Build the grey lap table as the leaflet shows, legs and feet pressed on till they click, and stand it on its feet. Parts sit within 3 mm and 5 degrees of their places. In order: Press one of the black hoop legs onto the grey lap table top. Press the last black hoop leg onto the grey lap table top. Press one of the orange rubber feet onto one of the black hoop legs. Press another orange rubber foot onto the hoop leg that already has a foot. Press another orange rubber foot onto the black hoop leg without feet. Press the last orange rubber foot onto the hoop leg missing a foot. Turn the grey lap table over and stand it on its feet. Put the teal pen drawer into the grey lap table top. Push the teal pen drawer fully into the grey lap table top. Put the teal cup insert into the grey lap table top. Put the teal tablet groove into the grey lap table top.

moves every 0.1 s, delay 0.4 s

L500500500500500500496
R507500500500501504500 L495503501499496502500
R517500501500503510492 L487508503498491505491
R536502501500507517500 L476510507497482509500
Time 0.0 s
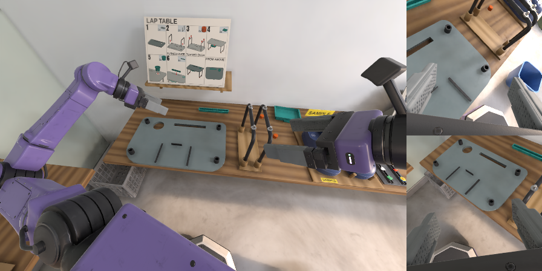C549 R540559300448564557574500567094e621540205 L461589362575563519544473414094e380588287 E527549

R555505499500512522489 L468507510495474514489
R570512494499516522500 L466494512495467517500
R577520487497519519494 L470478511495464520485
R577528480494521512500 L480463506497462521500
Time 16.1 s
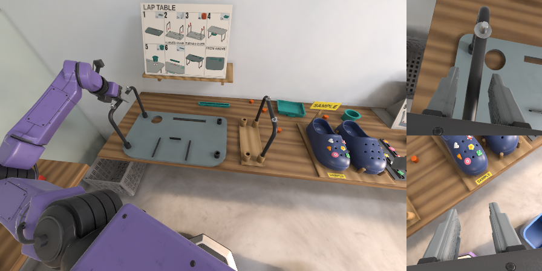C549 R617575291530582549585500447040e626561190 L407600391507581558599500488040e378585284 E527549

R461504562501492500500 L527457476500503500500
R456504567501491499500 L542464469499504500500
R455503568502490499500 L554474464499504500500
R454503569503490500500 L561480461499505500500
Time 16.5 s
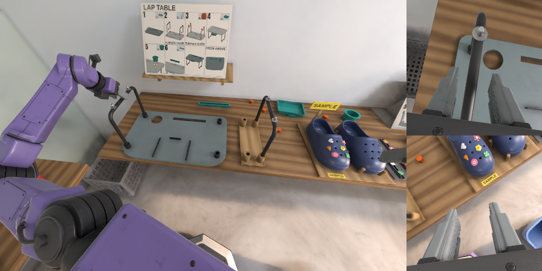C549 R613576298529582550586500449040e627558195 L408593389507581558599500488040e378584285 E527549

R455503569503489500500 L562484461499504500500
R454503569503488500500 L562486461499504500500
R454504570503487500500e475499563 L555488466499503500500
R454505570503487500500e471504562 L544490472499503500500
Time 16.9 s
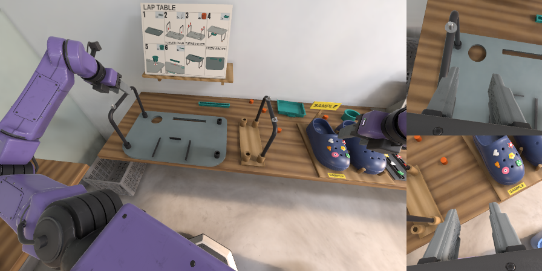C549 R598577321525581553591499459040e624547219 L423581378509581558599500484040e379582287 E527549

R455508569503487500500 L529492481
R456510568503486500500 L516496489
R463514560503486499500
R472517547503488500500
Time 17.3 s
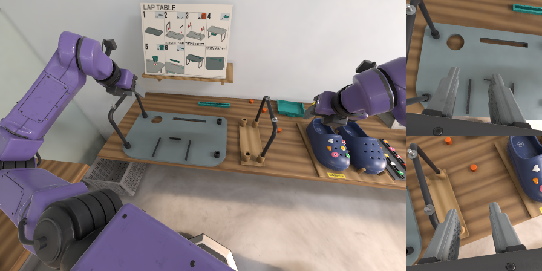C549 R584579343517580557596500471040e616546239 L441577367511581557598501481040e380578292 E527549

R484515531503491500500
R493510516
R498504506
hold
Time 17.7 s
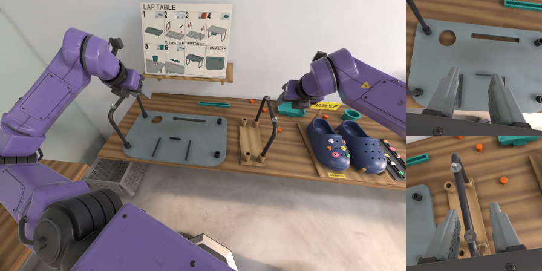C549 R572582361510579560599500483040e607548252 L445575364511582557598500480040e381577293 E527549

hold
hold
R501510504
R502521509
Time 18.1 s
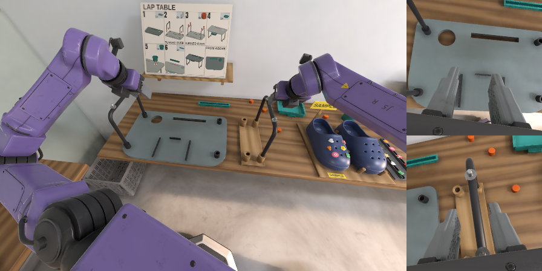C549 R569585366506578562599501489040e604551258 L445575364512582557598500479040e381577293 E527549

R502533513500500499500
R502537514
R501534512
R500528508
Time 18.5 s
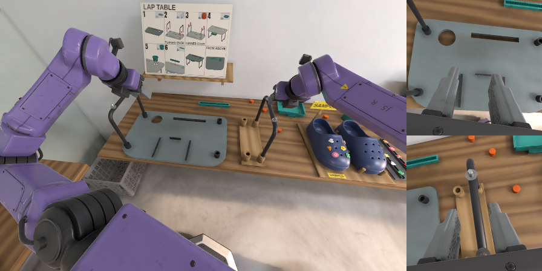C549 R569587367506578563599501489040e604552259 L445575364512582557598500479040e381577293 E527549

R500517504
hold
hold
hold
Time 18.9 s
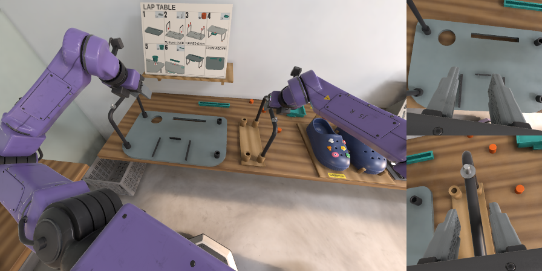C549 R570597371507578562599500489040e603556261 L445575364512582556598500479040e381577293 E527549

R500500499500500500460
hold
hold
hold
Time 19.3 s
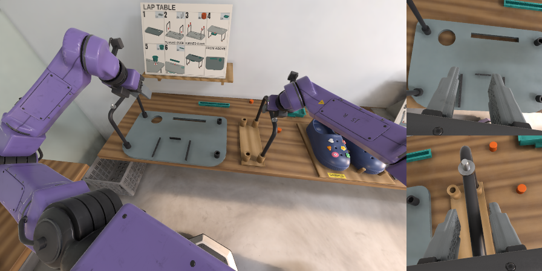C549 R570600372507578563599500489040e602558262 L445575364512582557598500479040e381577293 E527549

hold
R500500500
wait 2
R500488500
R500475500
R500460500
R498453500
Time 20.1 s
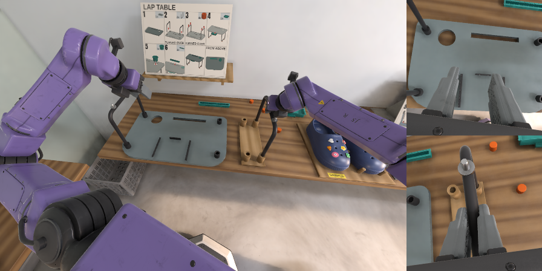C549 R570600372507578563599500489015e602558262 L445575364512582557598500479040e381577293 E527549

R490448500
R478448502
R460457504
R443471506
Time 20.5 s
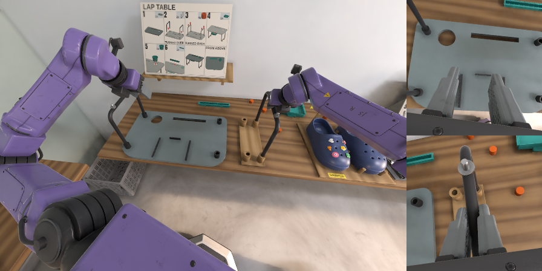C549 R570593372507578562599500489015e601556261 L445575364512582556598500479040e381577293 E527549

R432486508
R428498509501501500500
R427507509
R429515508
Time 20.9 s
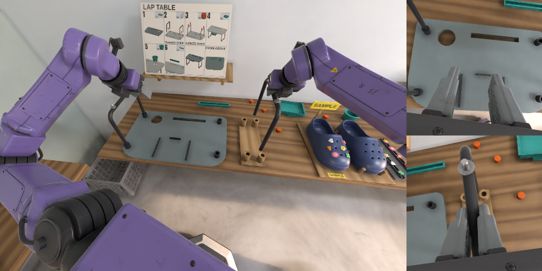C549 R562578373507578562599500489015e596549263 L445575364512582557598500480040e381577293 E527549

R433523507
R440530506
R455533504
R471531502
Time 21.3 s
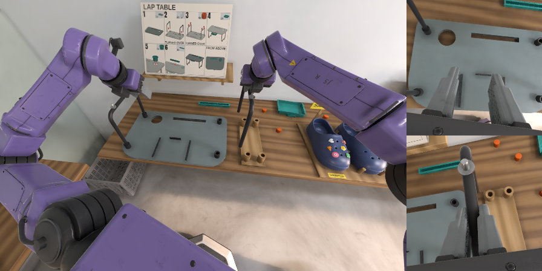C549 R537578376507578563599500488015e578546271 L445575364512582556598500480040e381577293 E527549

R487521501
hold
R499503499
hold
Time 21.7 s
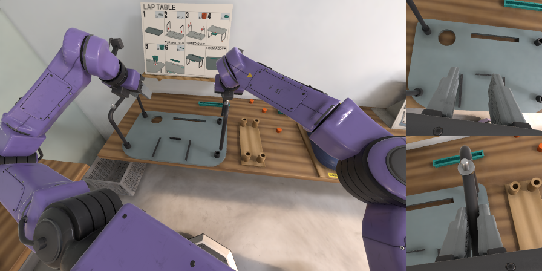C549 R521586377508578563599500488015e568550275 L445575364512582556598500480040e381577293 E527549

hold
hold
R501501500
R501503500
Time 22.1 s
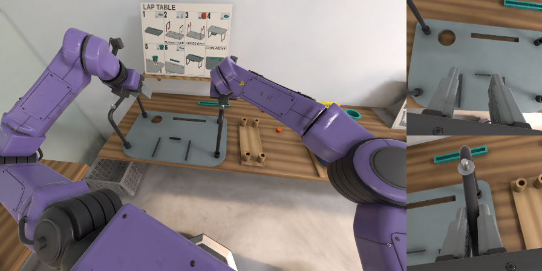C549 R519590378507577563599500488015e565552276 L445575364512582557598500479040e381577293 E527549

R501506500500499500500
R500507499
R500509499
R500511499
R500513499
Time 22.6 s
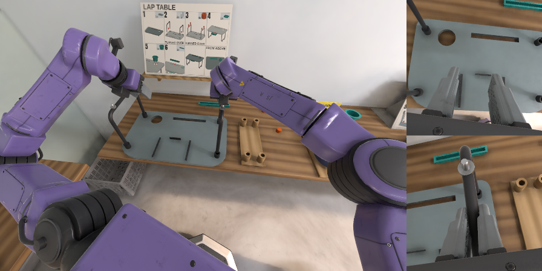C549 R519591378507577563599500488015e566552276 L445575364512582557598500479040e381577293 E527549

R500514499
R500516501
R500515501
R500514500
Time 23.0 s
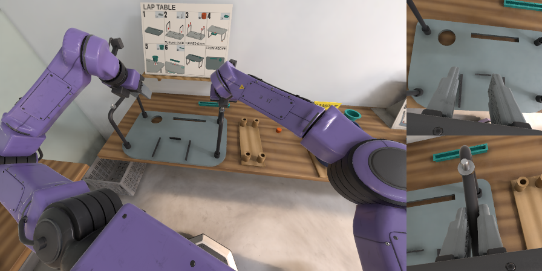C549 R519594378507578563599500489015e566553276 L445575364512582556598500479040e381577293 E527549

R500513500
R500508500
R500507501
hold
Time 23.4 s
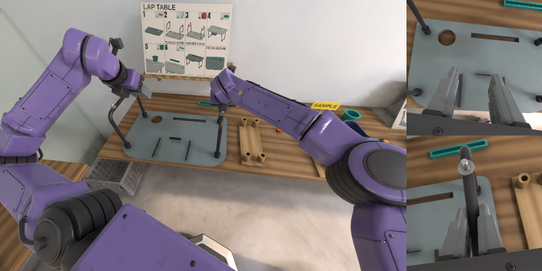C549 R519598377507578562599500489015e567555277 L445575364512582556598500479040e381577293 E527549

hold
hold
R500501500
R500497500
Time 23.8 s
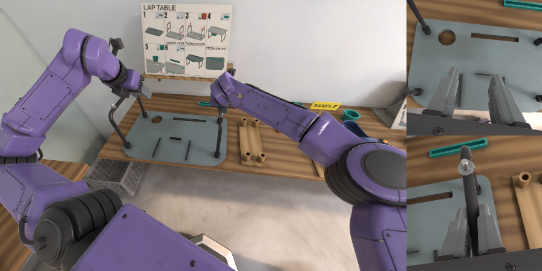C549 R519600378507577563599500489015e567556277 L445575364512582557598500479040e381577294 E527549

R500496499
hold
hold
R500496499
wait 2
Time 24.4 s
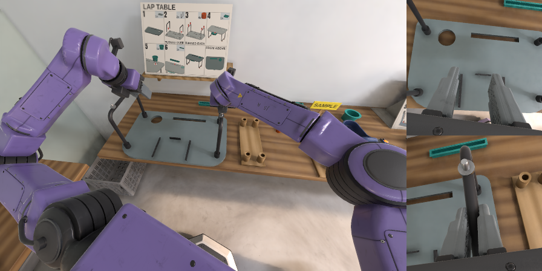C549 R519600377507577563599500489015e567556276 L445575364512582556598500479040e381577293 E527549

R500499498
hold
R500499498
hold
hold
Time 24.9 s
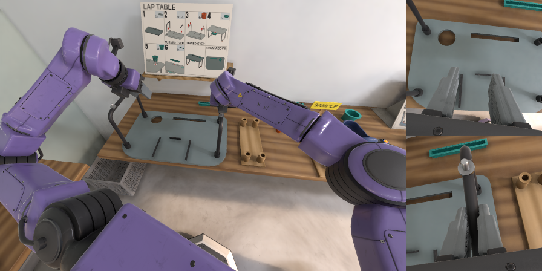C549 R519599377507578563599500489015e567556276 L445575364512582556598500479040e381577293 E527549

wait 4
R500499499500500500525
hold
hold
hold
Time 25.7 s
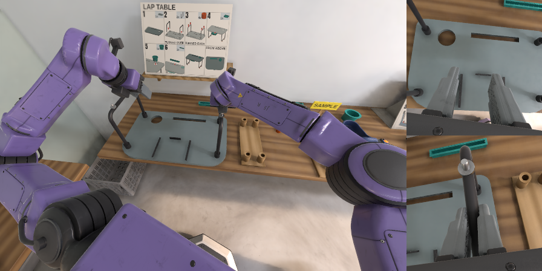C549 R519600377507578563599500489015e567556277 L445575364512582556598500479040e381577293 E527549

R500493499
R500479496
R508469491501501500503
R522470485502502500500
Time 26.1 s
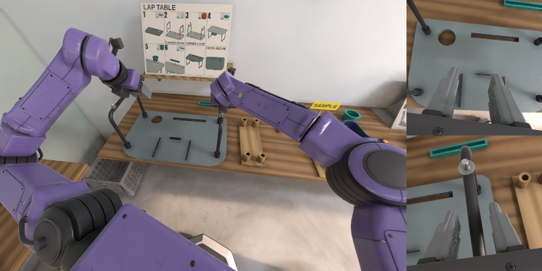C549 R519599377507577563599500489040e567556277 L445575364512582557598500479040e381577293 E527549

R540484485503503500500
R557504488504503499500
R567521494505503499503
R571532498506503499500
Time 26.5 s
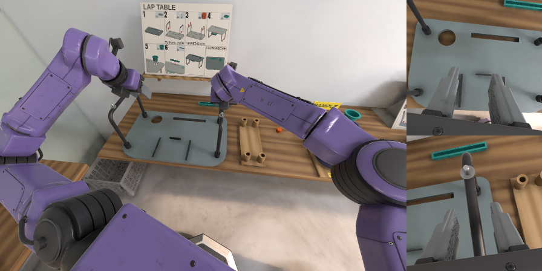C549 R520593376507577563599500489043e568553276 L445575364512582556598500479040e381577293 E527549

R570536501506503499500
R569538503506503499500
R569539504506504499500
R568540505507504499500
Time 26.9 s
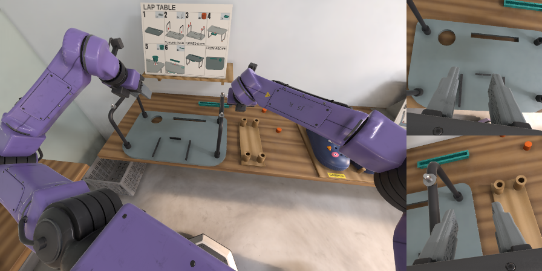C549 R540595373510573567599500485046e586552270 L445575364512582557598500479040e381577293 E527549

R568541505507504499504
R567542506507503498500
R566543507507503498500
R565543508508503498500
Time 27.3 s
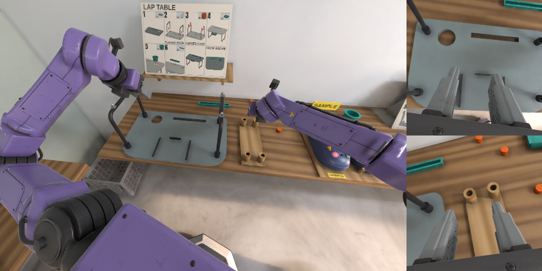C549 R559606374513569571598500482046e597557266 L445575364512582557598500479040e381577293 E527549

R563544510509504498500
R561546511509504497500
R551544512510504497500
R537538513509504497500
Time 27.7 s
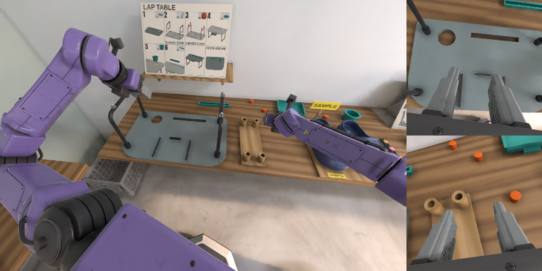C549 R583621376517562576598500478050e607569260 L445575364512582557598500479040e381577293 E527549

R521527511508503498500
R509515507
hold
hold
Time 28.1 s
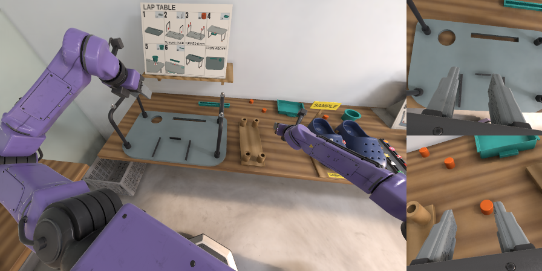C549 R600635380522554581596500474050e608580258 L445575364512582557598500479040e381577293 E527549

R500500500
hold
R501501502
R503506509
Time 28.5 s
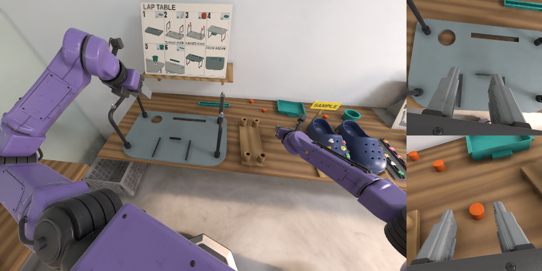C549 R603639382524550583596500472050e607584259 L445575364512582557598500479040e381577293 E527549

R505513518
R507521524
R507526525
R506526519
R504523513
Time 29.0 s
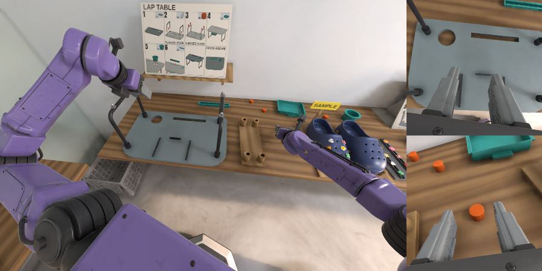C549 R603640384524550583596500472050e605586261 L445575364512582557598500479040e381577293 E527549

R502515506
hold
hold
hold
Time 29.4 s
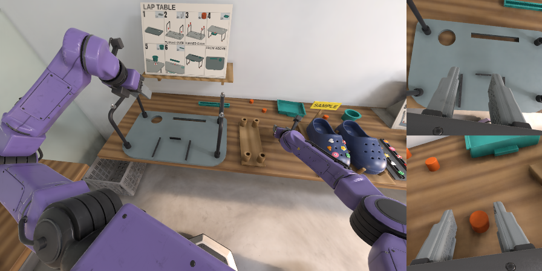C549 R605648391524550583596500472050e595591266 L445575364512582556598500480040e381577293 E527549

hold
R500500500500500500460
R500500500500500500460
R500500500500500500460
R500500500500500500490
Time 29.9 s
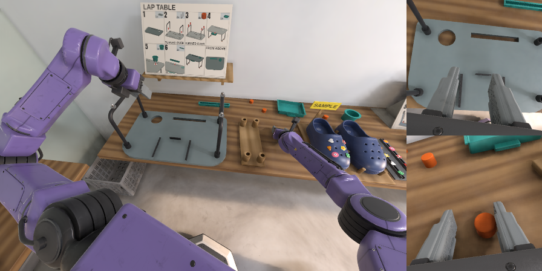C549 R606650392524550583596500472050e593593267 L445575364512582557598500479040e381577293 E527549

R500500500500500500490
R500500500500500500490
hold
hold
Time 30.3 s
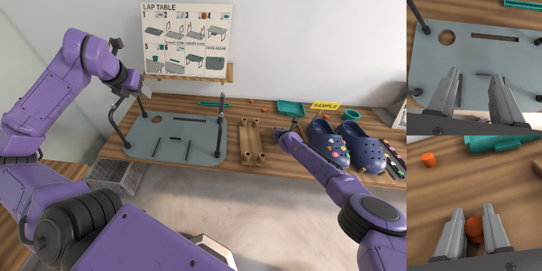C549 R605650392524550583596500472025e593593268 L445575364512582557598500479040e381577293 E527549

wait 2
R498486499500498500500
R495472498500496500500
R487454495500492500500
R478444490500489500500
R468438486500487500500
R461438482500486500500
R455441480500485500500
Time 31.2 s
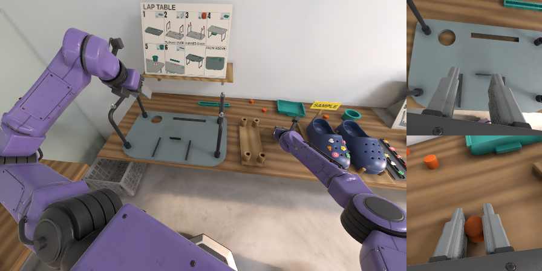C549 R605646391522550584597500474025e597589266 L445575364512582556598500479040e381577293 E527549

R451444478500484500500
R447447477500484500500
R444450475499483500500
R442453474499483500500e508471486
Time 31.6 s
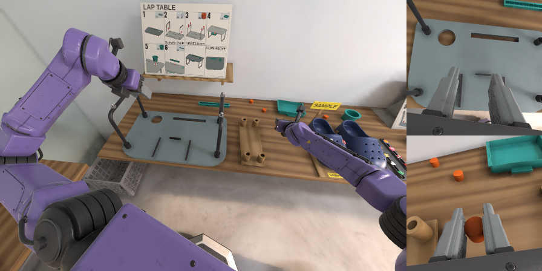C549 R597629388513550586599500485025e605579262 L445575364512582557598500479040e381577293 E527549

R441455473499483500500
R440457473500483501500
R438458473500483501500
R437460472500482501500
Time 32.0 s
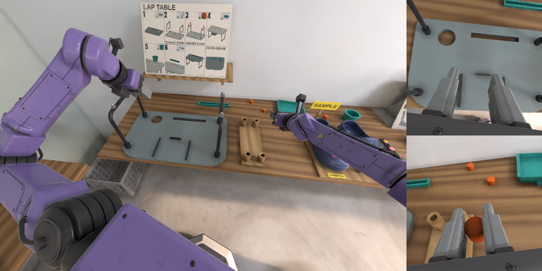C549 R581612381498549587600499502025e610567256 L445575364512582556598500479040e381577293 E527549

R435463471500482500500
R433465471500481500500
R431468471500480500500
R431474471500479500500
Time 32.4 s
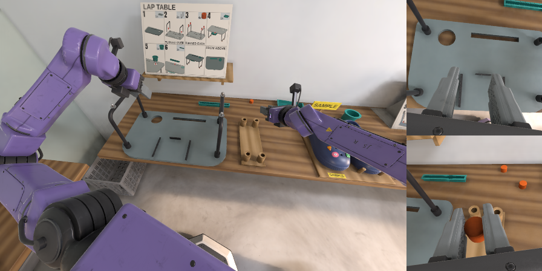C549 R560596372481550585598500522025e611557252 L445575364512582556598500479040e381577293 E527549

R433482472500478500500
R443494478500479500500
R458504486500483500500
R475508493500489501500
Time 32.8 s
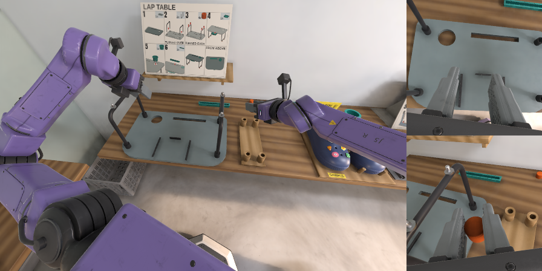C549 R539586362464550579591500541025e609551252 L445575364512582557598500479040e381577293 E527549

R489506497500494501500
R496502499
hold
hold
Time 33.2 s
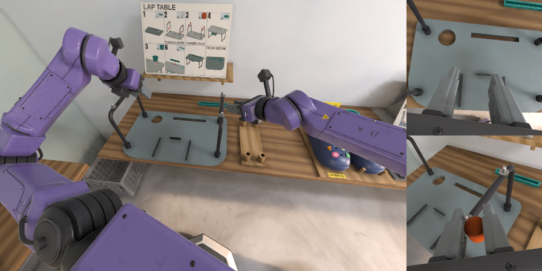C549 R522584356449550570580499560025e607552256 L445575364512582557598500479040e381577293 E527549

hold
R495503507
R490506514
R484508520
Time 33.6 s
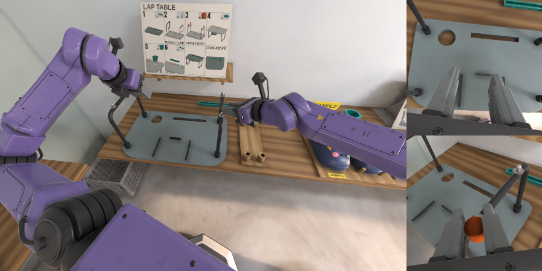C549 R520584355446550568578500563025e606553256 L445575364512582557598500479040e381577293 E527549

R483509522501500501500
R487508516
R494508509
R499510502
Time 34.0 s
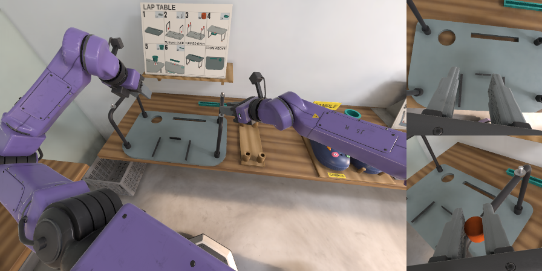C549 R517586358446550568578500563025e603554259 L445575364512582557598500480040e381577293 E527549

R501513500
R500515499
R500515500
hold
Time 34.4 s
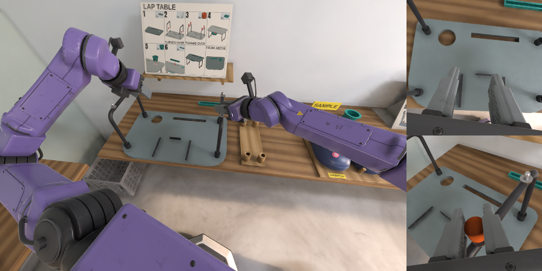C549 R514588362445549568578500563025e600555262 L445575364512582556598500479040e381577293 E527549

hold
hold
hold
R500501500
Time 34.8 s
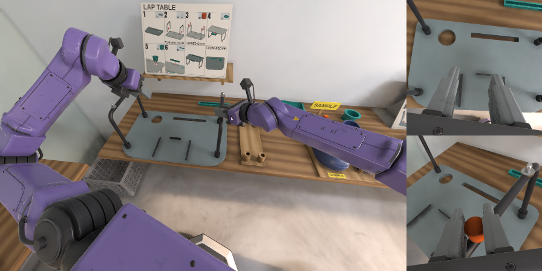C549 R514592362445548568578500563025e601557263 L445575364512582557598500479040e381577293 E527549

R500499500
R500498500
hold
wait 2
R500498500500500499526
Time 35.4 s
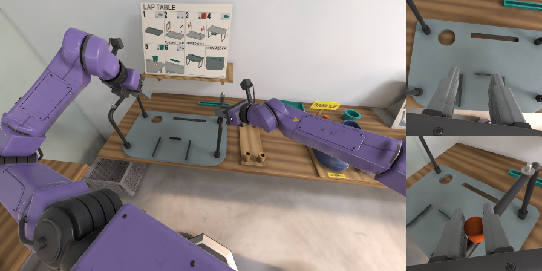C549 R514592362445548568578500563025e601557263 L445575364512582557598500479040e381577293 E527549

hold
hold
hold
R502493499
R503479496
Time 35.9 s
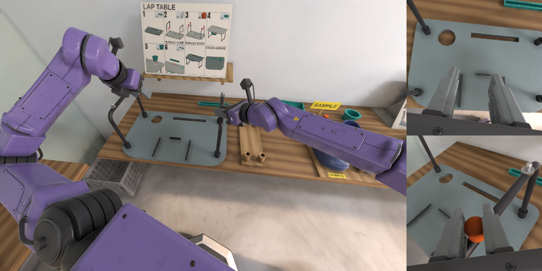C549 R514592362445549568578500563049e600557263 L445575364512582557598500479040e381577293 E527549

R513469491499505500500
R528467485497514498500
R546474476494522497500
R560482468492528496500
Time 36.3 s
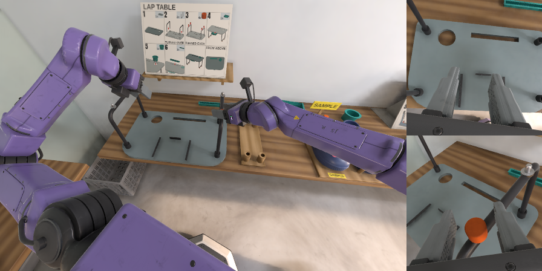C549 R515590362445549568578500563051e601556262 L445575364512582556598500479040e381577293 E527549

R569489461491530496500
R573493457490531496500
R574496455490530497500
R573498453490528497500
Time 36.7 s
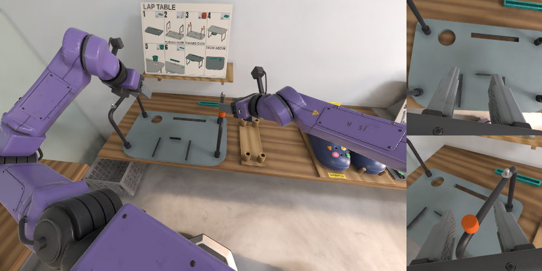C549 R526581356460554574588500547051e605545254 L445575364512582556598500479040e381577293 E527549

R572498452490527498500
R571499451490526499500
R571498450490525500500
R570499449490524500500
